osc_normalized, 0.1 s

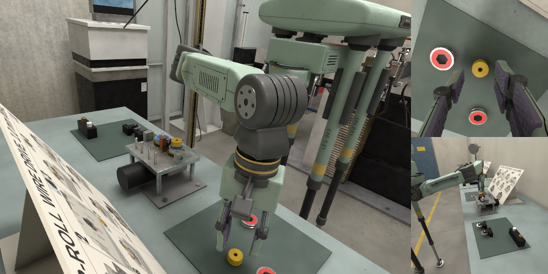R 694 275 56, 0 0 -100, 51 -86 0, 41. Base. Camera 958 459 390, -60 -68 -43, -77 63 9

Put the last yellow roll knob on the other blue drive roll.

[0.000, 0.000, 0.000, 0.000, 0.000, 0.000, 0.31, 0.000, 0.000, 0.000]
